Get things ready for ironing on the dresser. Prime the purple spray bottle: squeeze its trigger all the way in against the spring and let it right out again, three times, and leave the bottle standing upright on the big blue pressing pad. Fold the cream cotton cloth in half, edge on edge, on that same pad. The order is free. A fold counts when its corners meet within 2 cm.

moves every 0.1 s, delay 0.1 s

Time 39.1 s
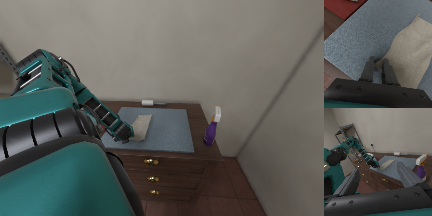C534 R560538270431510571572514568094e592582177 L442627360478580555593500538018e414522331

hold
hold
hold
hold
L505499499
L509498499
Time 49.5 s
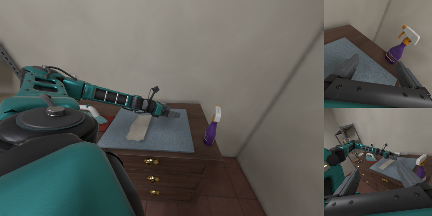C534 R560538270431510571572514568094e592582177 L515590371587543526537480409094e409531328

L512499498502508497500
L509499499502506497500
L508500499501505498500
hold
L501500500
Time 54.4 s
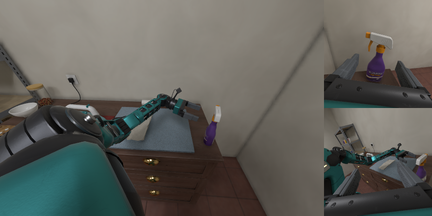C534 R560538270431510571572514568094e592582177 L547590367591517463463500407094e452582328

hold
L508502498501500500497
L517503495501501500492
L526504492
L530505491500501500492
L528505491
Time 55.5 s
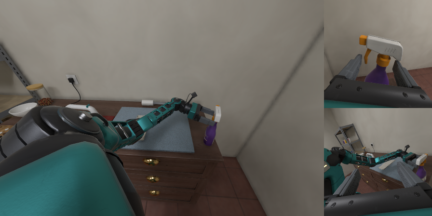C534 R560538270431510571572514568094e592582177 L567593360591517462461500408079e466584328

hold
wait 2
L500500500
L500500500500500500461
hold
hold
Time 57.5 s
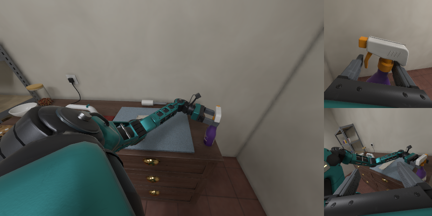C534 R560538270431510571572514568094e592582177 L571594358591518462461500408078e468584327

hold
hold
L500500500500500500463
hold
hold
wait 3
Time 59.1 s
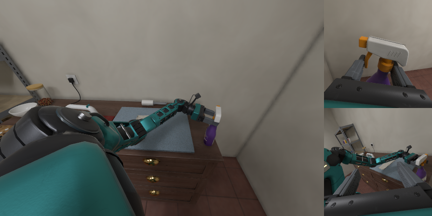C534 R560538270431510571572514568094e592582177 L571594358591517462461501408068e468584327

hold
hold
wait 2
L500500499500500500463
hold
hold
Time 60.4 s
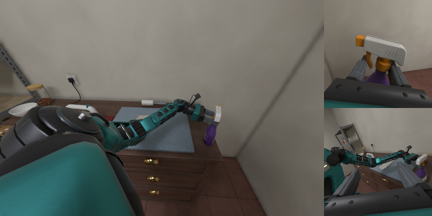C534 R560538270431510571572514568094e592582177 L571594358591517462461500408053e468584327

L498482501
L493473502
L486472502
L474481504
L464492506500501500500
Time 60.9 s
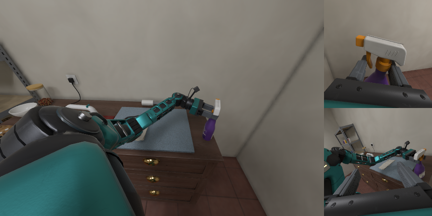C534 R560538270431510571572514568094e592582177 L567585359591518462461500408053e464582329

L459497507
L459497507
L459498507500500499500
L458498508
L458498507
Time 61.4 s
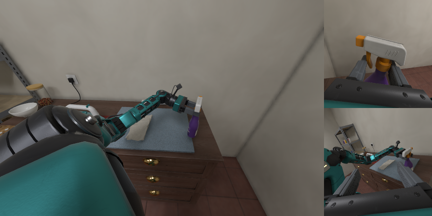C534 R560538270431510571572514568094e592582177 L544583363591518462461501408053e447581329

L460498507e477497494
L465501506
L471505505
L483511503
L494515501
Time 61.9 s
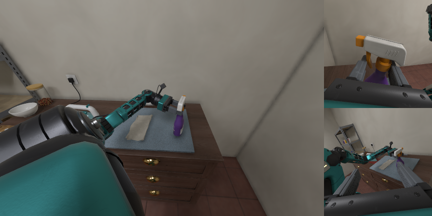C534 R560538270431510571572514568094e592582177 L526584366591518462461501408053e435579326

L500513500
L500509500
L500504500
hold
hold
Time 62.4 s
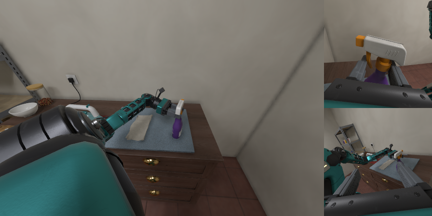C534 R560538270431510571572514568094e592582177 L524590367591518462461501408053e436580325

L500501499500500500531
hold
hold
hold
L500500500
hold
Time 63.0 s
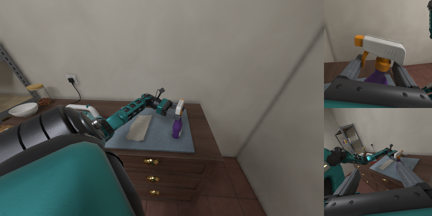C534 R560538270431510571572514568094e592582177 L524590367591518462461501408080e436580325

L498500501
L490498504
L479496508500500500505
L468493513
L460491516499500500509
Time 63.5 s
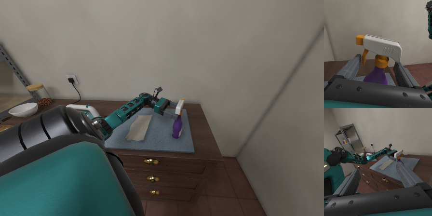C534 R560538270431510571572514568094e592582177 L521589368591518462461501408084e434579325

L460487517
L464485515
L474487510
L484491506
L492496503
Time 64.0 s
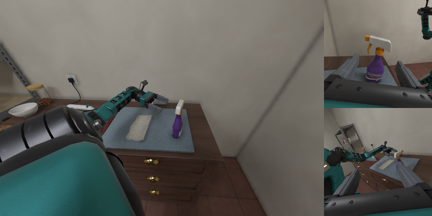C534 R560538270431510571572514568094e592582177 L500582377591517462461500408093e427572328

hold
hold
hold
hold
hold
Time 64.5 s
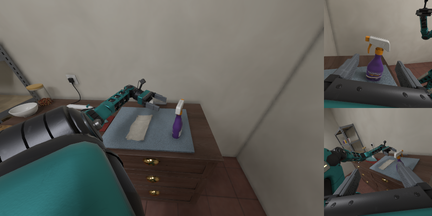C534 R560538270431510571572514568094e592582177 L498581377591517462461500408093e427571328

hold
hold
hold
hold
hold
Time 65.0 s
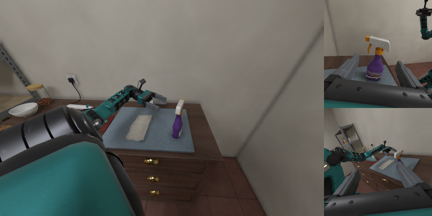C534 R560538270431510571572514568094e592582177 L498581377591517462461500408093e427571328

done
